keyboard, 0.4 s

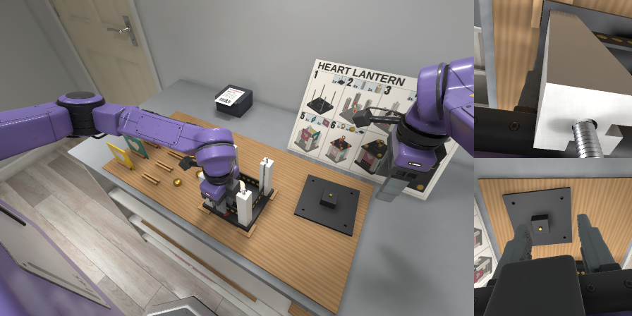R 284 389 284, 0 100 0, -38 0 -92, 55. L -59 525 330, 0 100 1, 54 -1 84, 20. Base. Camera 580, -4 73 69, 100 5 0

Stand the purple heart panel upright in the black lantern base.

L> a2 r64 w3
